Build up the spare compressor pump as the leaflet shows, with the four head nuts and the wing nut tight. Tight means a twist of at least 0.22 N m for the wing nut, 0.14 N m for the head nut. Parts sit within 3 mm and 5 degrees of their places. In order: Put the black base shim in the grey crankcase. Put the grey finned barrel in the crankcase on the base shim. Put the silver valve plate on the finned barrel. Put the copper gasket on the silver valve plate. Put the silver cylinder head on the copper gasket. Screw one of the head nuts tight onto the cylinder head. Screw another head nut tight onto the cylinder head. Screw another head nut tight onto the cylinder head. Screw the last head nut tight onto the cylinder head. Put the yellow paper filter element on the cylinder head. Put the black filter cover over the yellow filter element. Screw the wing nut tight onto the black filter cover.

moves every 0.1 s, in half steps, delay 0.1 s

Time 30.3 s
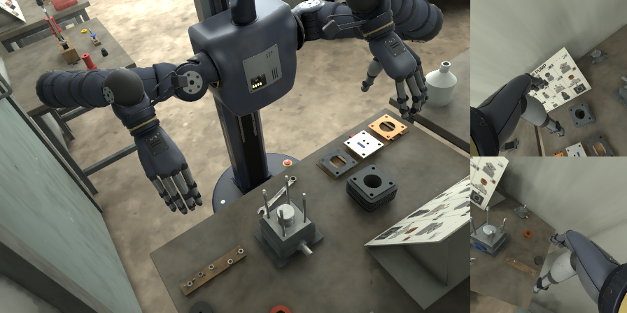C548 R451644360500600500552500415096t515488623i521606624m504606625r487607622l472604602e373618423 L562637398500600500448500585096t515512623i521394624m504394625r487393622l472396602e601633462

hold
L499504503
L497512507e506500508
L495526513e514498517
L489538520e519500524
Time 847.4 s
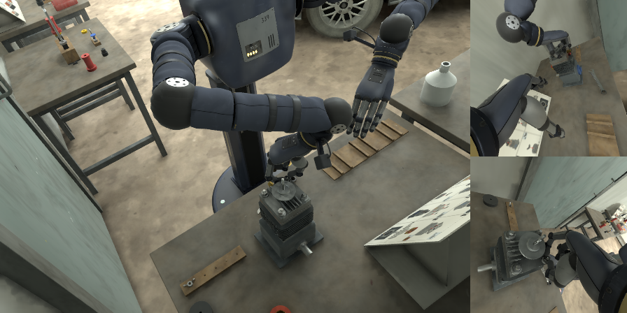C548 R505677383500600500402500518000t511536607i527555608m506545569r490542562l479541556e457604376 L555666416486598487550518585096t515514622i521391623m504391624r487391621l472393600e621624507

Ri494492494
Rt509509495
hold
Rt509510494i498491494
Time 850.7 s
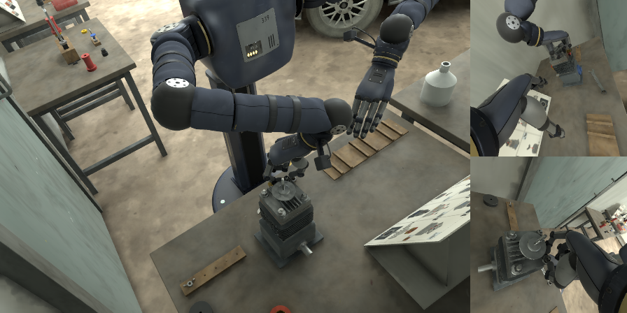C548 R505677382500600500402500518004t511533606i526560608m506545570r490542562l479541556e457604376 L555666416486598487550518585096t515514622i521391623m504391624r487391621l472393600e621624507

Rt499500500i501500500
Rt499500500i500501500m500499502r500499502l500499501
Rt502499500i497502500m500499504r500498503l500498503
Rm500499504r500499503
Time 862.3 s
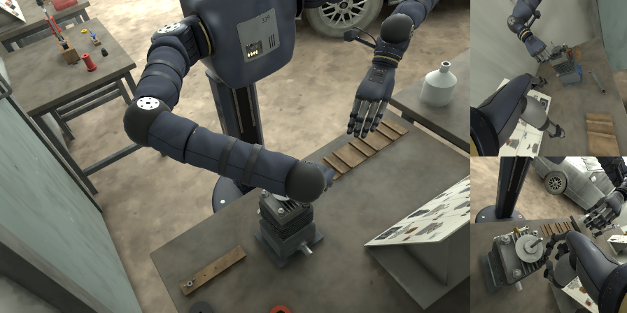C548 R516676367500600500532500595001t513534607i523557609m507544570r490542563l478541556e442611374 L555666416486598487549518585096t515514622i521391623m504391624r487391621l472393600e621624507

Rt500498499i502503500
R500498500t497499500i504501500
Rt495501500i505498500
Rt494502500i504497500
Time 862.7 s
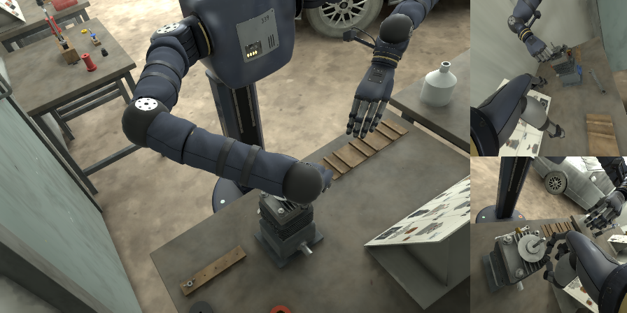C548 R515676367500600500532500595005t512532606i525560608m507544570r490542563l478541556e441611374 L555666416486598487550518585096t515514622i521391623m504391624r487391621l472393600e621624507

Rt497502500i502497500
Rt502506499i498494498
Rt506510497i494490496
Rt508511496i493489495
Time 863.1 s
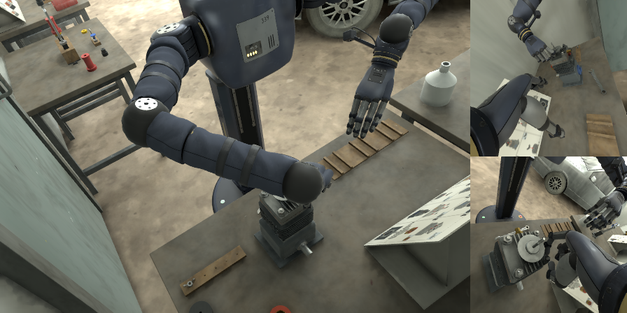C548 R515676367500600500532500595000t509537606i527555608m507544570r490542563l478541556e441611374 L555666416486598487550518585096t515514622i521391623m504391624r487391621l472393600e621624507

Rt508507497
Rt509508497i498490495
Ri504494497
Ri502493496
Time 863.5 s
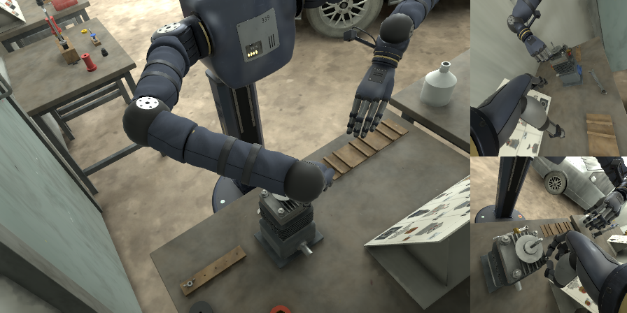C548 R516676368500600500532500595000t512536608i523556610m507544570r490542563l478541556e442611374 L556666416486598487549518585096t515514622i521391623m504391624r487391621l472393600e621624507

Rt505508496i497491494
hold
hold
Ri496490493
hold
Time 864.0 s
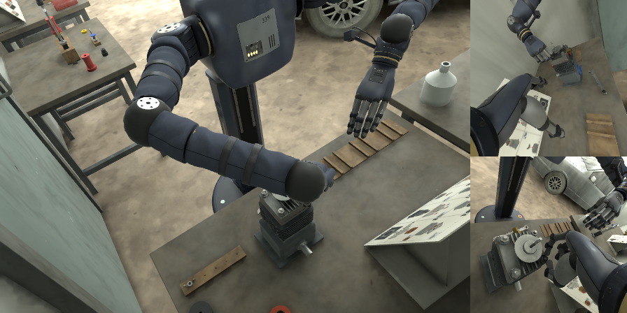C548 R516676367500600500532500595000t512536608i525556610m507544570r490542563l478541556e442611374 L556666416486598487549518585096t515514622i521391623m504391624r487391621l472393600e621624507

Rt503508495i497491494
Rt500501498i502497497
Rt497497499i504502499
Ri503503499
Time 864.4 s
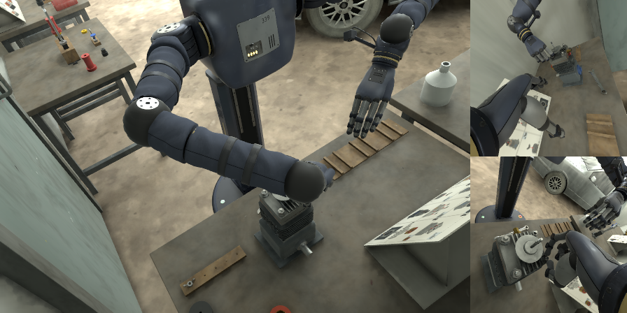C548 R516676368500600500532500595000t511536607i525556609m507544570r490542563l478541556e442611374 L555666416486598487550518585096t515514622i521391623m504391624r487391621l472393600e621624507

Rt501497500i499504500
Rt505497500i495504500
R501500502t508498500i493503500
Rt499500500i501500500
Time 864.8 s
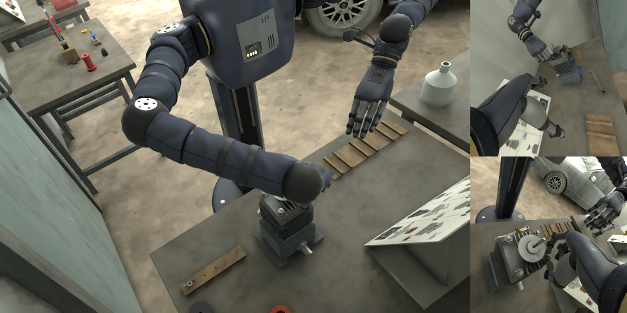C548 R515676367500600500532500595005t513532606i523560608m507544570r490542563l478541556e441611374 L555666416486598487550518585096t515514622i521391623m504391624r487391621l472393600e621624507

Rt499500500i501500500m500500501r500499501l500499501
Rt502499500i497502500m500499504r500500502l500498503
Rt505498500
R500500500500506500500i496502499r500499502
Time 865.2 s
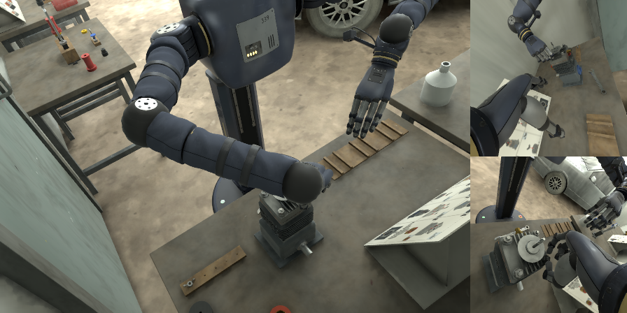C548 R515676367500600500532500595006t515532606i521562608m507544573r490541564l478539558e441611374 L555666416486598487550518585096t515514622i521391623m504391624r487391621l472393600e621624507

R500502500502520499500
R500504500502526499500
R499502498500516500500e488494501
hold
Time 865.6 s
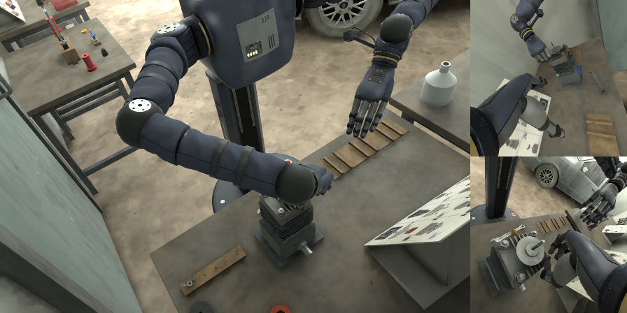C548 R515677367500600501544499590007t517531606i518563608m507543574r490540566l478539559e438611374 L555666416486598487550518585096t515514622i521391623m504391624r487391621l472393600e621624507

hold
R501502502
Rt500505500i500495500
hold
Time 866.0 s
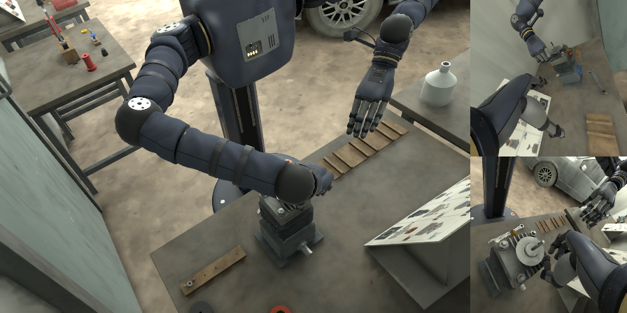C548 R515677367500600500544500590007t517531606i518563608m507543574r490540566l478539559e438610374 L555666416486598487550518585096t515514622i521391623m504391624r487391621l472393600e621624507

Ri500495500
Rt500498500i500495500
Rt500498499i500499500
Rt501502498i501497498m500500499r500500499l501500499
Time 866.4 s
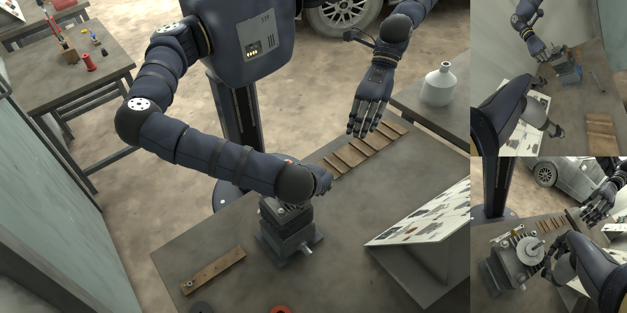C548 R515677367500600500544499590002t517533607i518558608m507543574r490540566l478539559e438610374 L555666416486598487550518585096t515514622i521391623m504391624r487391621l472393600e621624507

Rm500500497r500500498l501501498
Rt501504499i501497499r500500497
Rt500504499i500496499m500500497l500501498
Rt500504498i500495498m500500497r500500497l500500498
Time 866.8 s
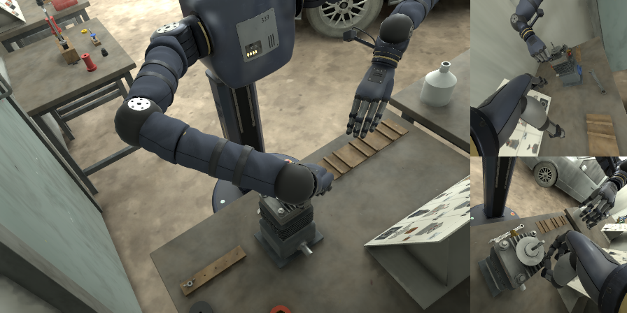C548 R515677367500600500544500590002t518534606i519557608m507544571r490540563l479540557e438610374 L555666416486598487550518585096t515514622i521391623m504391624r487391621l472393600e621624507

Rt500505498m500500497l500500498
Rt501506497i501494497m500500497r500501498l500500498
hold
Rt501507497i502493497m500501498r499501498l500501498
Rt501508496i502492496m500501498
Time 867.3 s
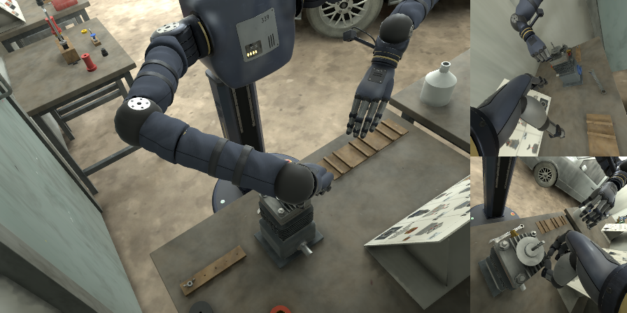C548 R515677367500600500544500590002t518534606i519557608m507544566r490541560l479541554e438610374 L555666416486598487550518585096t515514622i521391623m504391624r487391621l472393600e621624507

hold
Rt501509495i501491495m500500498r500501498l500501499
hold
hold
Rm500500498r500501498l500500499
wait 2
Rt501507497i501494497m500500502r500499501l500500501
Rt500500499i500503499m500500503r500499503l500500502
Rt500498500i501505500m500500503
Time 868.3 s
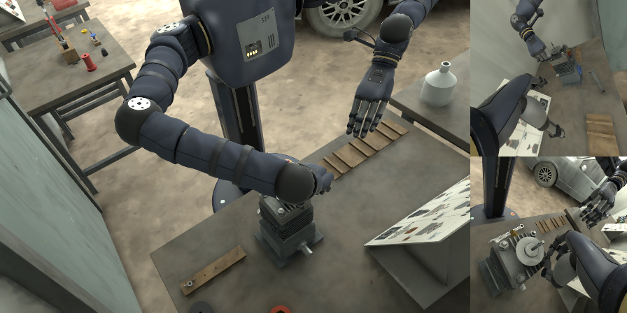C548 R515677367500600500544500590002t518534606i519557608m507544563r490542556l478542552e438610374 L555666416486598487550518585096t515514622i521391623m504391624r487391621l472393600e621624507

Rt497498500i503504500m500500503r500500503l501499502
Rt494499501i506501501l501499502
Rt492501500i508498500m500500502r500500502
Rt493502500i505496500l500500501
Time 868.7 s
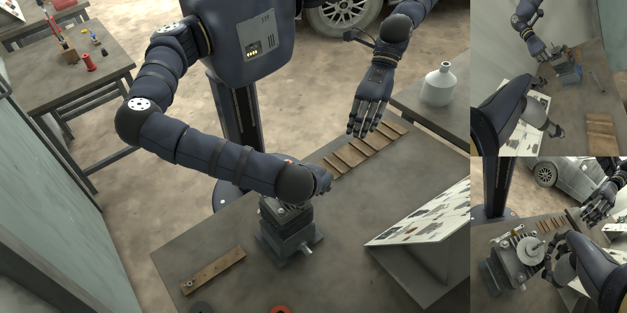C548 R515677367500600500544500590006t515532606i523561608m507544567r490542560l478541554e438611374 L555666416486598487550518585096t515514622i521391623m504391624r487391621l472393600e621624507

Rt498504499i501494499m500500501l500500501
Rt504509498i496491497m500500501r500500501l500500501
Rt507512496i494489495m500500501
Rt508509497m500500501
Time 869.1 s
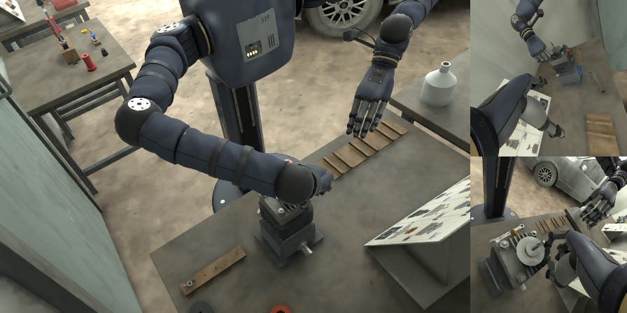C548 R515677367500600500544500590000t510536606i527555607m507544569r490542562l478541556e438611374 L555666416486598487550518585096t515514622i521391623m504391624r487391621l472393600e621624507

Rl500500501
Rt509509496i494491494m500500501r500500501
Rt509509495
hold
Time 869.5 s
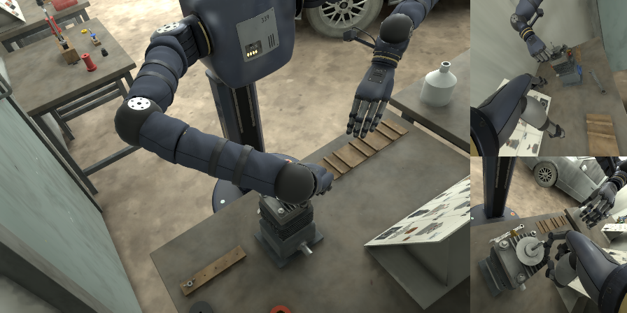C548 R515677367500600500544500590000t510536607i527555608m507544570r490542562l478541557e438610374 L555666416486598487550518585096t515514622i521391623m504391624r487391621l472393600e621624507

Rt511509494
hold
Ri496490493
Rt509511493
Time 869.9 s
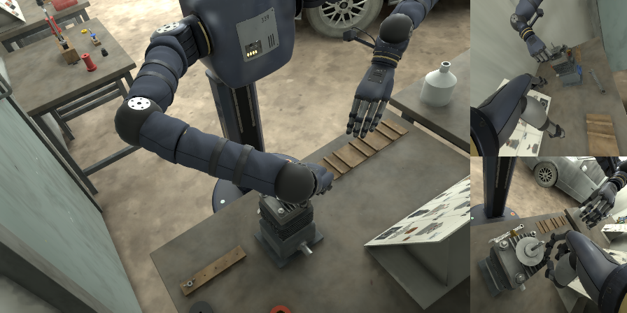C548 R515677367500600500544500590000t512535607i524556609m507544570r490542563l478541557e438610374 L555666416486598487549518585096t515514622i521391623m504391624r487391621l472393600e621624507

Rt505499499i497501499
Rt504498499i500505500
Rt504497499i501506501
Rt500498500i502504501
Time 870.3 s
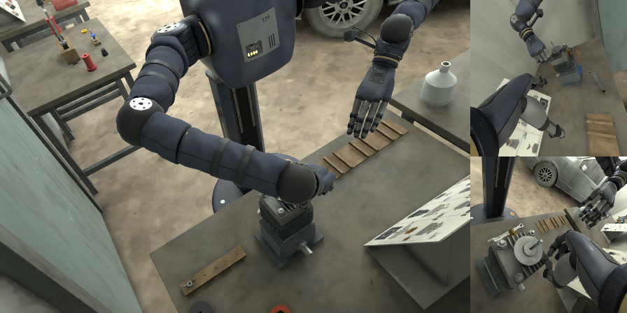C548 R516677367500600500544500590002t516534606i519558607m507544570r490542563l478541557e438610374 L555666416486598487549518585096t515514622i521391623m504391624r487391621l472393600e621624507

R498498501t495499500i505501500
Rt492501500i507498500
Rt492502500i507497500
Rt497503500i504496500
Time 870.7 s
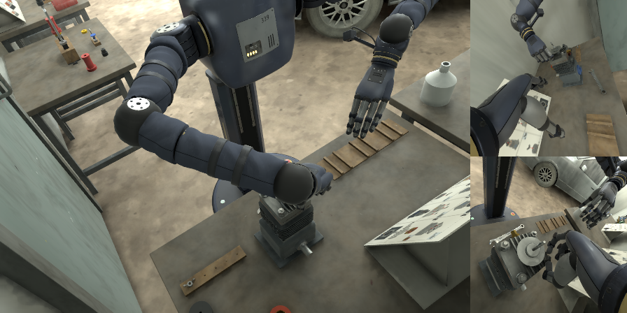C548 R515677367500600500544500590005t512532606i524561608m507544570r490542563l478541557e438610374 L555666416486598487550518585096t515514622i521391623m504391624r487391621l472393600e621624507

Rt502507499i498493498
Rt507511496i494489495
Rt507511496i494489495
Rt509509496i495491495
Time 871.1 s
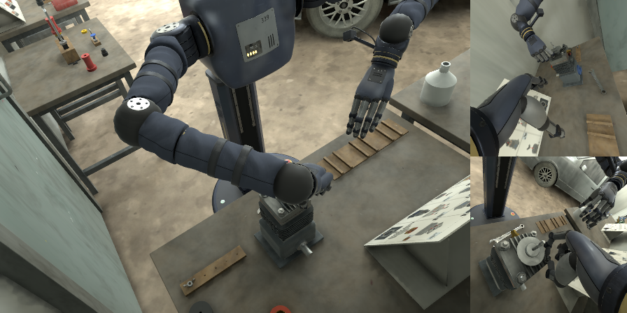C548 R515677367500600500544500590000t510536606i526555608m507544570r490542563l478541557e438610374 L555666416486598487550518585096t515514622i521391623m504391624r487391621l472393600e621624507

hold
hold
Rt509509495
hold
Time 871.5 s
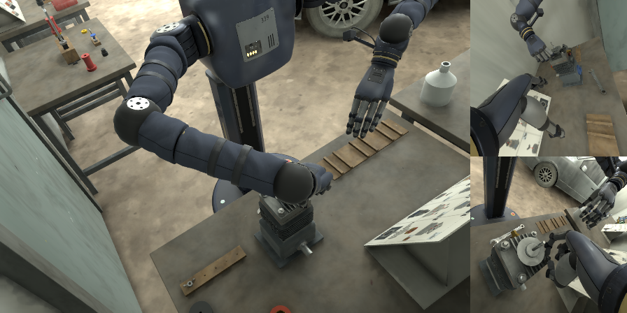C548 R515676367500600500544500590000t510536607i525555609m507544570r490542563l478541557e438610374 L555666416486598487550518585096t515514622i521391623m504391624r487391621l472393600e621624507

Rt510509494
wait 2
R502502499
Rt505498499i497503499
Rt504497499i498506499
hold
R500498500t498498500i502502500
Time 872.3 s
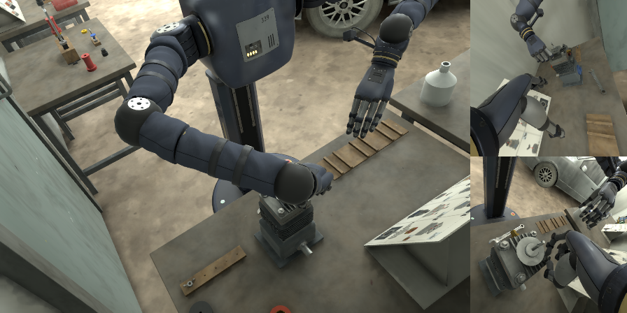C548 R515677367500600500544500590002t513534606i523558608m507544570r490542563l478541557e438610374 L555666416486598487550518585096t515514622i521391623m504391624r487391621l472393600e621624507

Rt496500500i504499500
Rt495501500i505498500
Rt497502500i503497500
Rt501504500i499494499
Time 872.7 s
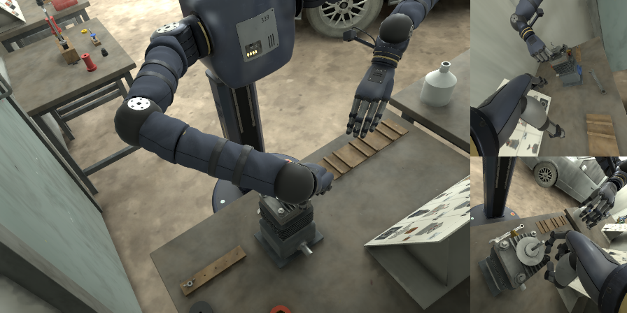C548 R515676367500600500544500590004t510533606i527559608m507544570r490542563l478541557e438610374 L555666416486598487550518585096t515514622i521391623m504391624r487391621l472393600e621624507

Rt505509498i494490497
Rt507511496i493489495
Rt508508497
Ri496491494
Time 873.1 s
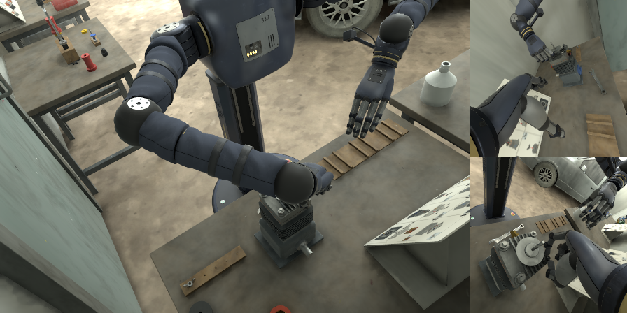C548 R515676367500600500544500590000t509536606i525556608m507544570r490542563l478541557e438610374 L555666416486598487550518585096t515514622i521391623m504391624r487391621l472393600e621624507

Rt510509496i498491495
Rt511509495i498491494
Ri497490494
hold
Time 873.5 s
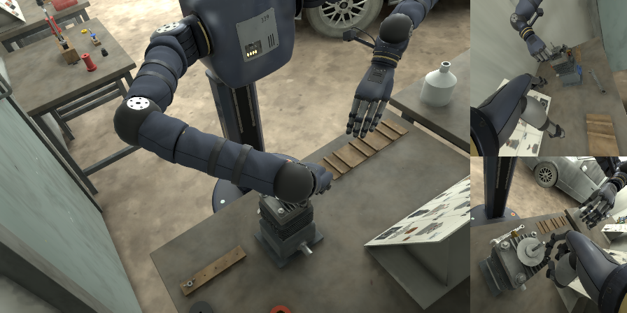C548 R515676367500600500544500590000t509536607i524557609m507544570r490542563l478541557e438610374 L555666416486598487550518585096t515514622i521391623m504391624r487391621l472393600e621624507

hold
hold
Rt507510494
Rt502499499i500500499
Rt501498499i501503499
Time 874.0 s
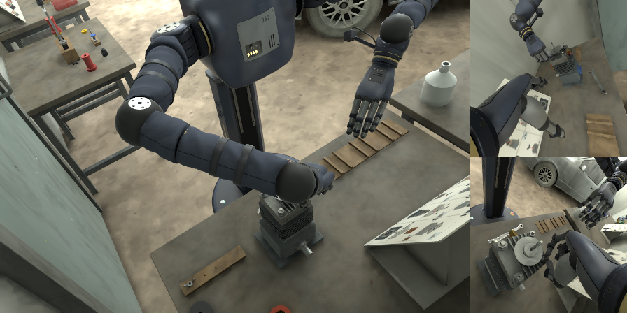C548 R516676367500600500544500590000t512535607i523557609m507544570r490542563l478541557e438610374 L555666416486598487549518585096t515514622i521391623m504391624r487391621l472393600e621624507

Rt501497499i502504499
R496500501t499498500i502503500
Rt497499500i503500500
Rt496501500i504498500
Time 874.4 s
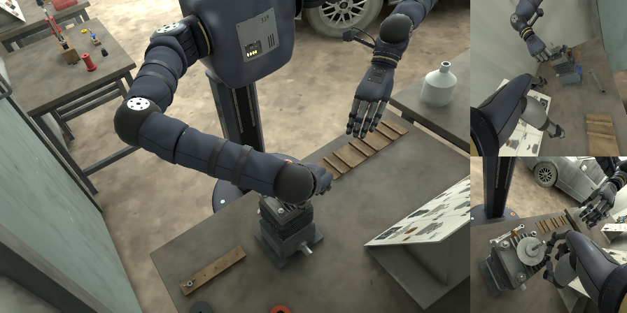C548 R515676367500600500544500590005t512532606i525560608m507544570r490542563l478541557e438610374 L555666416486598487550518585096t515514622i521391623m504391624r487391621l472393600e621624507

Rt496501500
Rt499503499i500496499
Rt503507498i496492497
Rt507511496i494489495
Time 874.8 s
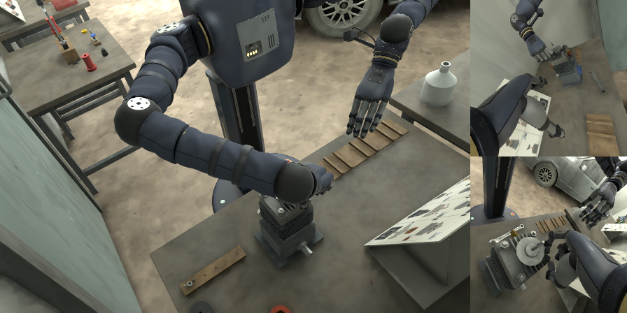C548 R515676367500600500544500590001t509535606i527556607m507544570r490542563l478541557e438610374 L555666416486598487550518585096t515514622i521391623m504391624r487391621l472393600e621624507

Rt509509498
Rt508509497i495491495
hold
Rt508508496
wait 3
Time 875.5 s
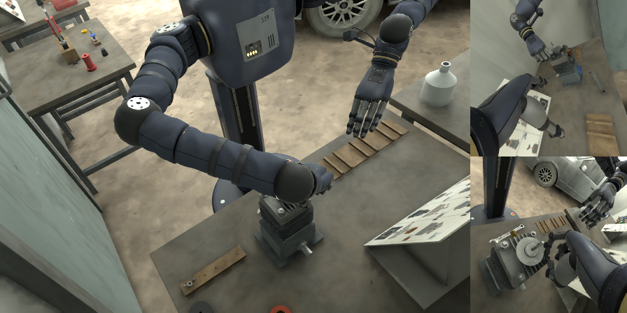C548 R515676367500600500544500590000t510536607i527555609m507544570r490542563l478541557e438610374 L555666416486598487550518585096t515514622i521391623m504391624r487391621l472393600e621624507

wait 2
Rt501500499i498500499
Rt500498499i500502499
Rt499497499i502504499
R500500500t499498500
R500498500i502501500
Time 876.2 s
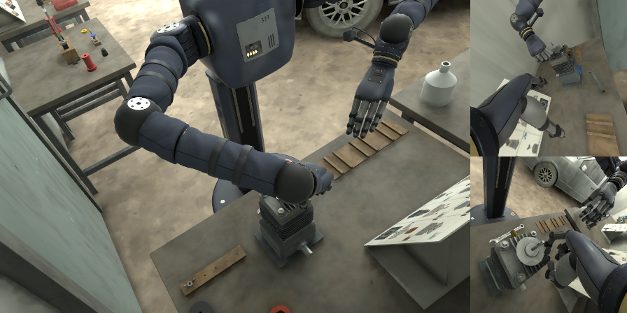C548 R515676367500600500544500590002t510534606i527558608m507544570r490542563l478541557e438610374 L555666416486598487550518585096t515514622i521391623m504391624r487391621l472393600e621624507

Rt499500500
hold
Rt499501500i499498500
Rt503505499i497494498
Rt506509497i494490496
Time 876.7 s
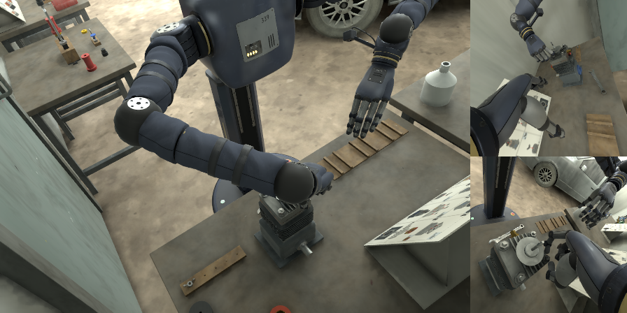C548 R515676367500600500544500590001t508534606i528557608m507544570r490542563l478541557e438610374 L555666416486598487550518585096t515514622i521391623m504391624r487391621l472393600e621624507

Rt508511496i494489495
Rt508508497i494491495
hold
Ri496494496
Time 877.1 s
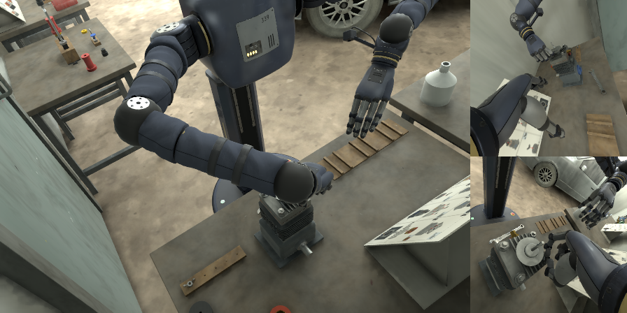C548 R515676367500600500544500590000t513538606i524553607m507544570r490542563l477541557e438610374 L555666416486598487550518585096t515514622i521391623m504391624r487391621l472393600e621624507

Ri499494496
Ri500494497
Ri499494496
Ri498494496
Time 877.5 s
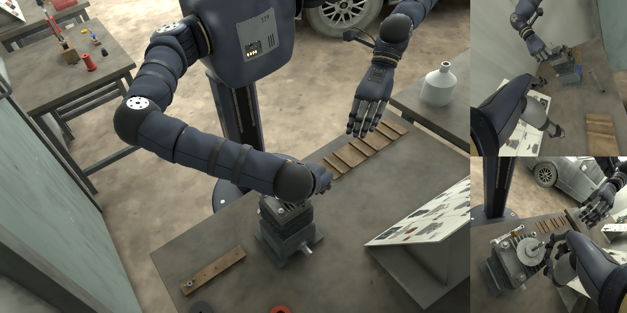C548 R515676367500600500544500590000t515538606i524553607m507544570r490542563l477541557e438610374 L555666416486598487550518585096t515514622i521391623m504391624r487391621l472393600e621624507

Ri497493496
hold
Rt500506497i498495496
Rt497500500i502500499
R504502499t495496500i505505500
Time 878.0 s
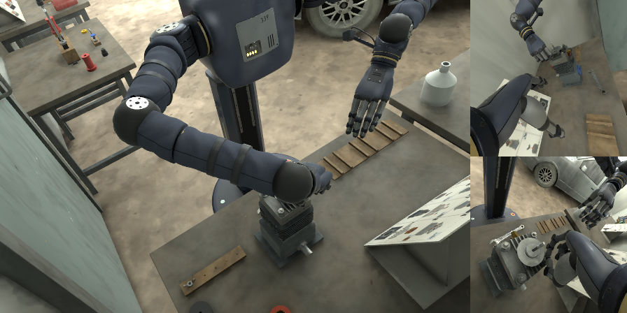C548 R514676367500600500544500590000t514538606i523554608m507544570r490542563l477541557e438610374 L555666416486598487550518585096t515514622i521391623m504391624r487391621l472393600e621624507

Rt496495501
Rt500495501i500506501
Rt505497500i496504500
Rt507498500i494503500
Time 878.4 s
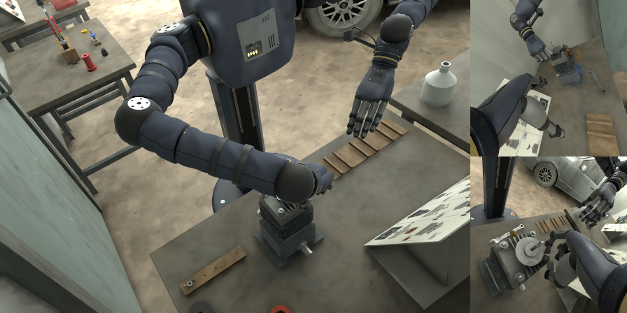C548 R515676367500600500544500590004t511533606i526560608m507544570r490542563l478541557e438610374 L555666416486598487549518585096t515514622i521391623m504391624r487391621l472393600e621624507

Rt499500500i501500500
Rt499500500i500501500m500500502r500499501l500499501
Rt501498500i496502500m499499504r500499503l500500501
Rt504498500i494502500r500499503
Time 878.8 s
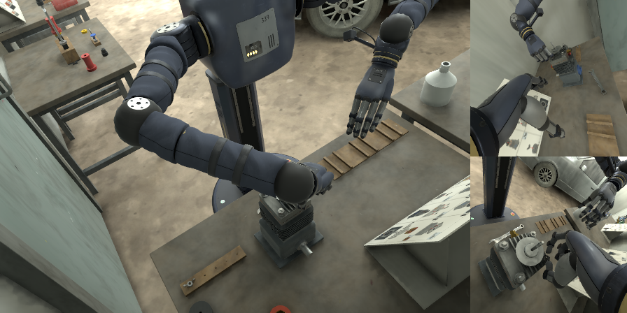C548 R515676367500600500544500590005t514532606i523562608m507544571r490541564l478540558e438610374 L555666416486598487550518585096t515514622i521391623m504391624r487391621l472393600e621624507

R498496501t503497500i496502500l501500501
R498490501i498502500m500500501l501499502
R498482501i499501500l501499501
R500474500500504500500
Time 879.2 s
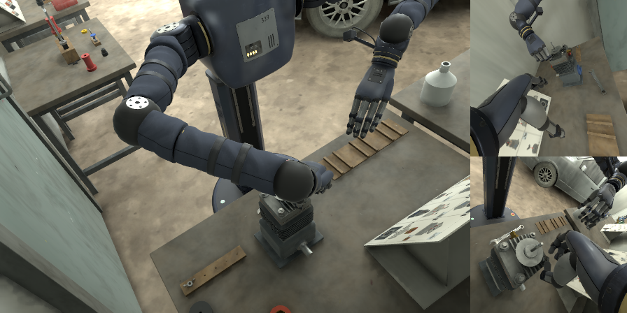C548 R515675367500600500544500590009t517529606i518565608m506543574r490540566l479540559e437610374 L555666416486598487550518585096t515514622i521391623m504391624r487391621l472393600e621624507

R501474494500510500500
R498484487500520500500
R495492479500530500500e478490503
R496496476500534500500
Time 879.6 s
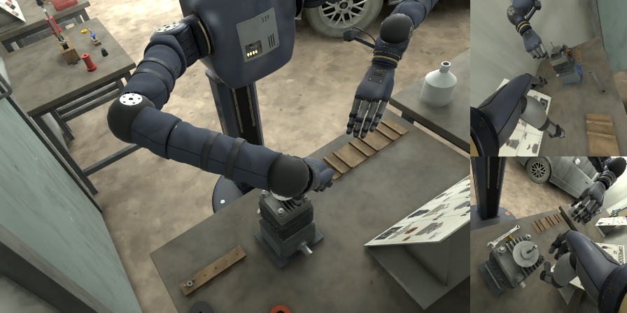C548 R515670365500600500554500584010t517529606i518565608m506543574r490540566l479539559e435608374 L555666416486598487550518585096t515514622i521391623m504391624r487391621l472393600e621624507

R496496476500536500500
R491498480500536500500
R486498483499536498500
R483498485499536498500e461490510
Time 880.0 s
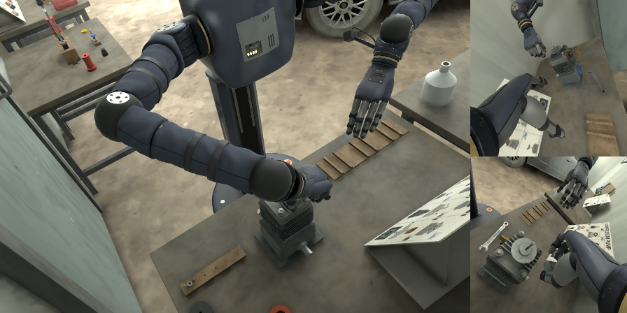C548 R513670360500600500575500566010t517529606i518565608m506543574r490540566l479539559e429607375 L555666416486598487550518585096t515514622i521391623m504391624r487391621l472393600e621624507

R478498486500536500500
R478500489500536500500
R479500490500536500500
R479500495500536500500e461486515
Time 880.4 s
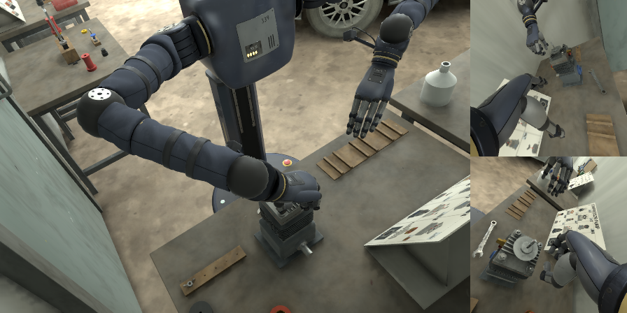C548 R509670358500600500590500543010t517529606i518565608m506543574r490540566l479539559e420605378 L555666416486598487550518585096t515514622i521391623m504391624r487391621l472393600e621624507

R478500500500536500500
R478502503500536500500e458498517
R476504504500534500500
R478504503500534500500
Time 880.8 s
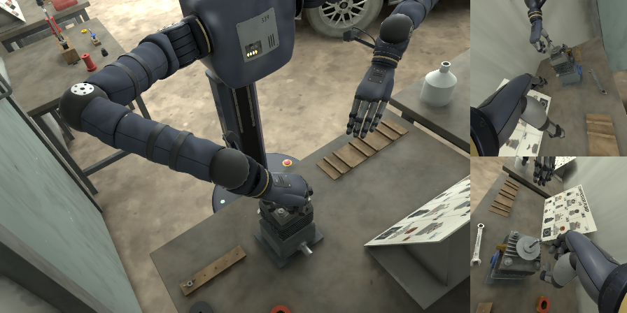C548 R504670358500600500599500517010t517529606i518565608m506543574r490540566l479539559e411603381 L555666416486598487550518585096t515514622i521391623m504391624r487391621l472393600e621624507

R483510504500530500500e467508513
R491520504500518500500
R495526503500508500500
R497524499
